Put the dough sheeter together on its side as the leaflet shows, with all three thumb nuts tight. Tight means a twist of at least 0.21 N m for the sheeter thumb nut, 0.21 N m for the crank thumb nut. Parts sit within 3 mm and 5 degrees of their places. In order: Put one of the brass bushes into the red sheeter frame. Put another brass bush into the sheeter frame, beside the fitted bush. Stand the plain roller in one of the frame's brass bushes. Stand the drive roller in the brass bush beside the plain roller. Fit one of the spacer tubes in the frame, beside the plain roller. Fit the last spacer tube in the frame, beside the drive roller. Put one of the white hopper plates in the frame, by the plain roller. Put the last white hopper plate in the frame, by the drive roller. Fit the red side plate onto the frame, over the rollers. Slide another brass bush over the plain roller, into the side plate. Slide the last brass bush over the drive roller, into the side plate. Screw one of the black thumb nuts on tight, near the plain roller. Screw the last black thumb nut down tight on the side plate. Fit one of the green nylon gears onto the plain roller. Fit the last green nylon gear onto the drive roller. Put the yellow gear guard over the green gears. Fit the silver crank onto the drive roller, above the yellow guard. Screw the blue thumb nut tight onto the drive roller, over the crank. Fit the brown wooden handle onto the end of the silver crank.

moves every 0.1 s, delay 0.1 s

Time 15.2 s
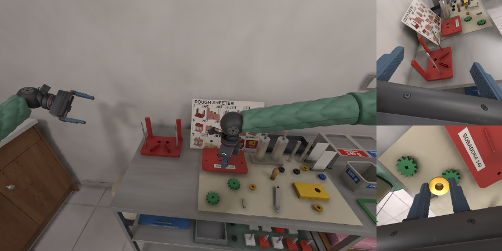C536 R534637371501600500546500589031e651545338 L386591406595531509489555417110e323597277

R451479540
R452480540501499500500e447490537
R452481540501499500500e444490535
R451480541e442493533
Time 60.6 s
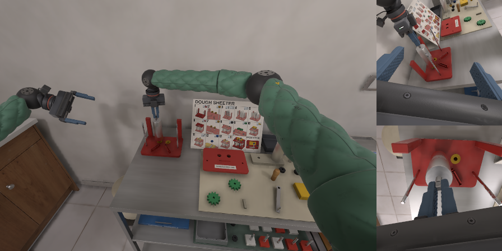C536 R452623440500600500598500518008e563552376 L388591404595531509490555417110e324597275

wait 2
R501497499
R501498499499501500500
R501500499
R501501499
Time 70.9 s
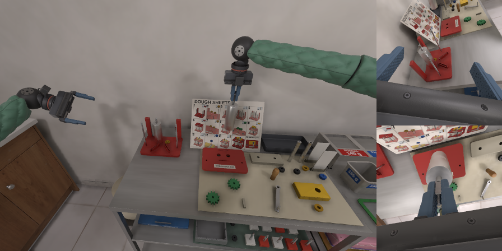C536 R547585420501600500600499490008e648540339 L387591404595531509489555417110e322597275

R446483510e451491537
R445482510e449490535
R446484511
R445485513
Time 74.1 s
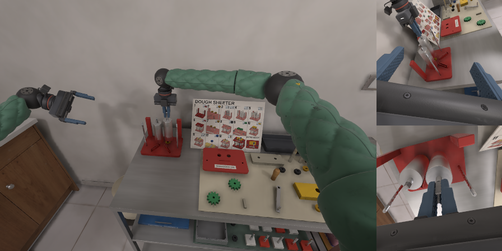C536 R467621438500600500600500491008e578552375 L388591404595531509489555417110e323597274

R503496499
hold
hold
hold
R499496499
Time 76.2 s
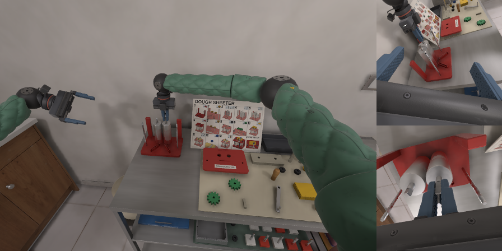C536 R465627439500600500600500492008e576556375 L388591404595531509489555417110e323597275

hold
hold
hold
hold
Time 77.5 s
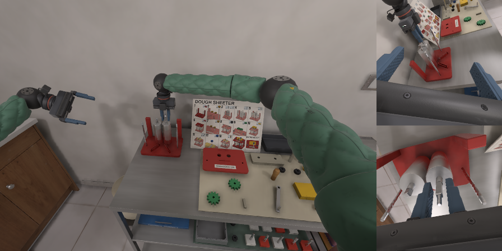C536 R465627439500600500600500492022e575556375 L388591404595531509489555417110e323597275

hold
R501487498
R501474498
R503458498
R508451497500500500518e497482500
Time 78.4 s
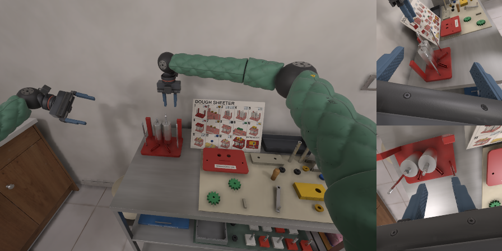C536 R476601437500600500600500492040e585544373 L388591404595531509490555417110e324597275

R569490486e551501484
R568496485e550505482
R567502485e550507479
R569505486e549509477
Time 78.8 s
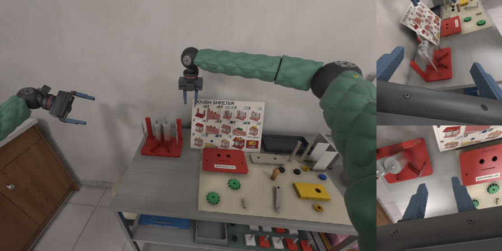C536 R503597431500600500600500492040e609542366 L387591404595531509489555417110e323597275

R568507487e547509475
R567509486e544511474
R567509485e544510471
R565508485e541509470
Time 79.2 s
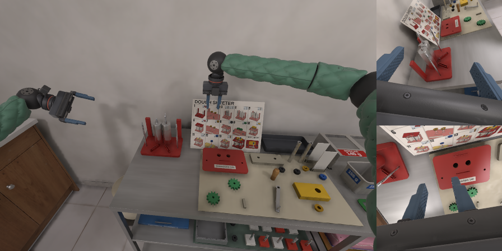C536 R531601426500600500600500492040e632545353 L387591404595531509490555417110e323597275

R566508484e538508469
R567508484e538508466
R566509485500500500500e534508466
R567509487e532508466
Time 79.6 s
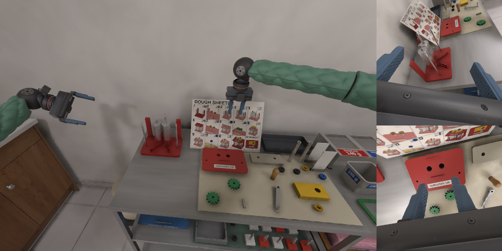C536 R557605420500600500600500492040e651547337 L387591404595531509489555417110e322597275

R568510488
R565508487
R565509486
R564506487
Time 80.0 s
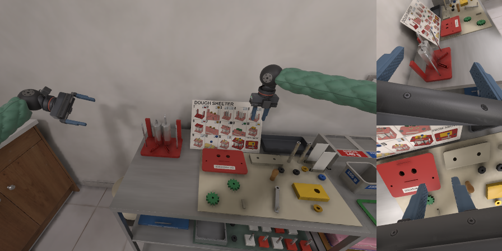C536 R585610415499600500600501492040e666552320 L387592405595531509489555417110e322598276

R565509488
R564512488
R562517488
R562523487
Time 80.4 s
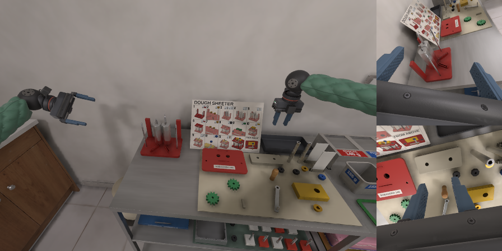C536 R612615411499600500600501492040e676554303 L387592405595531509489555417110e322598276

R556531486
R552539487
R537544490
R521545494
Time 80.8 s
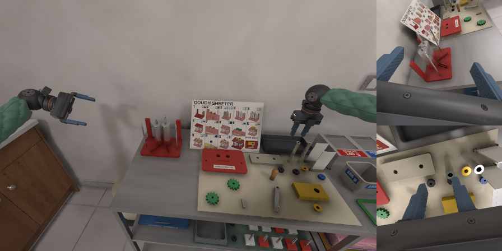C536 R635630407499600500600501492040e682557290 L386592405595531509489555417110e322598276

R508535497
R502524498
R499512498
R499506497
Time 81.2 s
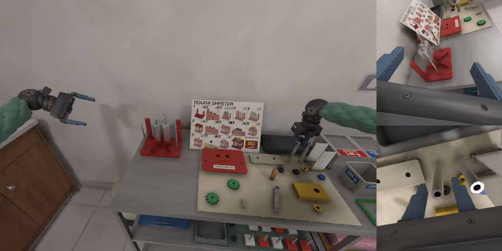C536 R638644405500600500600500492040e682558289 L386592405595531509489555417110e322598276

R500502497
R500500498
hold
hold
hold
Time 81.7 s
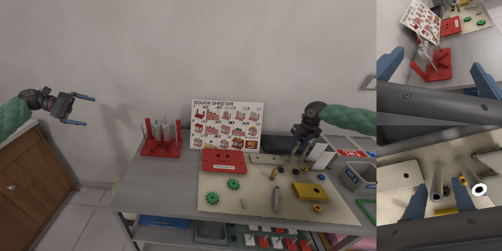C536 R639646405500600500600500492040e682559289 L386592405595531509489555417110e322598276

R499498499
R497498499
hold
hold
R499497499
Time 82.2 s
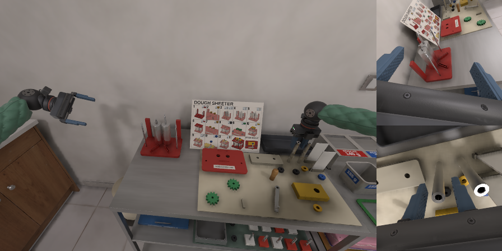C536 R638646405500600500600500492040e682559289 L386592405595531509489555417110e322598276

hold
R499498499
R499502499
R499507499501500499500
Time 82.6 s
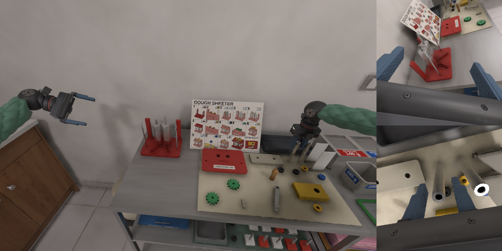C536 R638646405500600500600500492040e682559289 L386592405595531509489555417110e322598276

R499507499
R499503499501500499460
R499499499500500500500
hold
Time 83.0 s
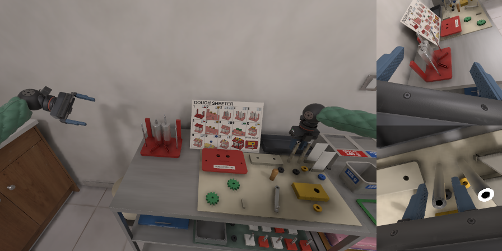C536 R638649405501600501600499492040e682559290 L386592405595531509489555417110e322598276

hold
hold
hold
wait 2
R499486499
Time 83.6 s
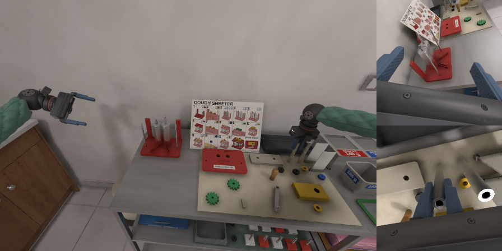C536 R638649405500600501600500492017e682559290 L386592405595531509489555417110e322598276

R498473499
R495457499
R490448499
R475446501
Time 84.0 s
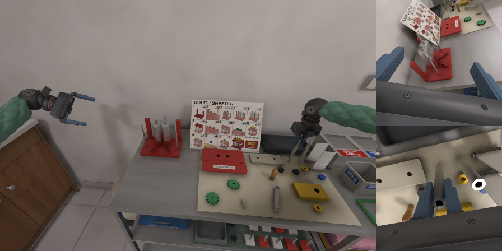C536 R637640405501600501600499492017e682558288 L386592405595531509489555417110e322598276

R462450503
R449457505
R445465506
R440471507e482497541
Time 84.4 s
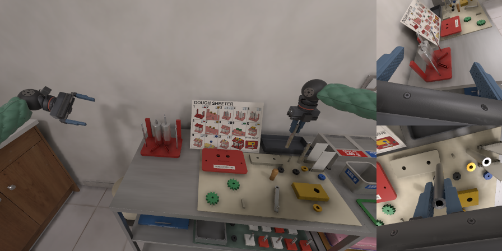C536 R623620407501600501600499492017e681557293 L386592405595531509489555417110e322598277

R437477507e480495544
R435480508
R431482508
R430482507
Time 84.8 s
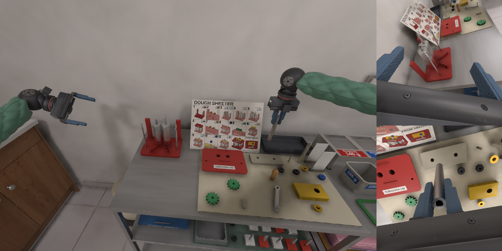C536 R598610410501600501600499492017e674555307 L387592405595531509489555417110e322598276

R433483506e468498548
R434484505e465496548
R436485504e462495546
R437484505e461496545
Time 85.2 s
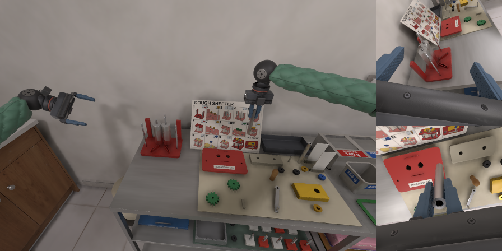C536 R570604414501600501600499492017e662554325 L387593405595531509489555417110e322598276

R436483506e455497547
R436483508e452495546
R437487507e451495543
R437486507
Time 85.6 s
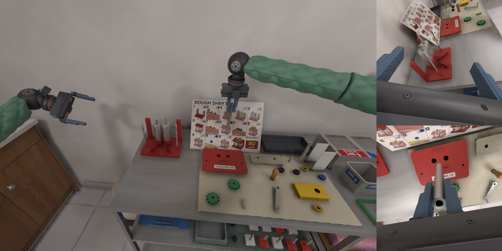C536 R544597416501600500600499492017e647551342 L387592405595531509489555417110e322597276

R436484507
R438485507
R437485507e443494534
R436487507e440494532
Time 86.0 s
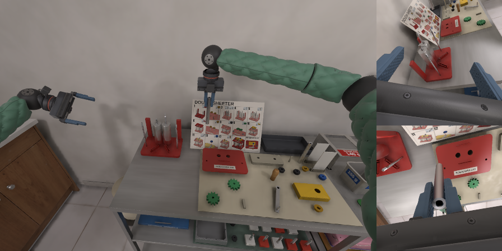C536 R517592420501600500600499492017e627549357 L387592404595531509489555417110e323597275

R435488507e436493530
R435488506e435497527
R434486507e432495524
R436486507e433496520
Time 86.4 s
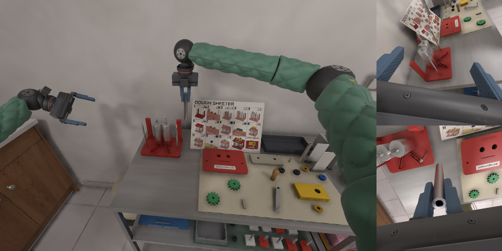C536 R490588423501600500600499492017e604545368 L387592404595531509489555417110e323598275

R436488507e430495517
R436491507500501501500e429499514
R438496508e430501510
R439505508e427505508
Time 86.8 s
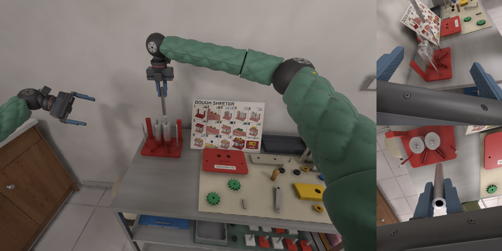C536 R463583426501600500600499492017e579542374 L388592404595531509489555417110e323597275

R445514507e434509504
R456520505
R471522503
R483521502
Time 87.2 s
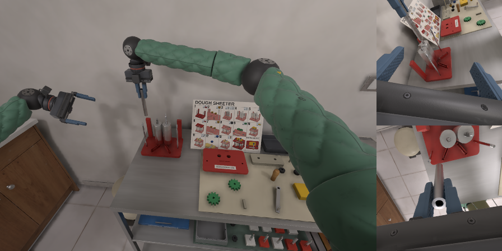C536 R439588429501600500600499491017e556543376 L388592404595531509490555417110e324597275

R491517500
R496512499
R499509499
R500504499
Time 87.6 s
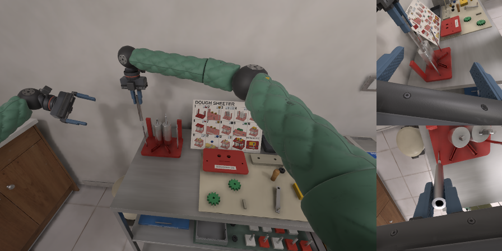C536 R434597430500600500600500491017e550548376 L388592404595531509489555417110e324597275

R501502499
R501500499
hold
hold
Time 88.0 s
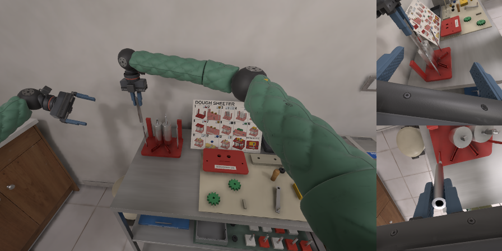C536 R433599430500600500600500491017e550549376 L388592404595531509490555417110e324597275

hold
hold
R502498499
R504498498
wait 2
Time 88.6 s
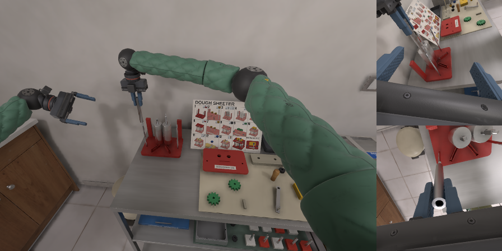C536 R434599430500600500600500491017e550549376 L388592404595531509490555417110e324597275

hold
R502499500
R502500501
R503501502
R502503501
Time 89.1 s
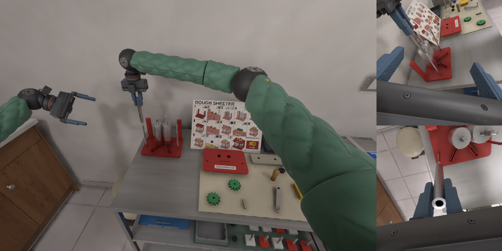C536 R434599431500600500600500491017e550549376 L388592404595531509490555417110e324597275

R502504500
R501504498
R501504498
R502505499
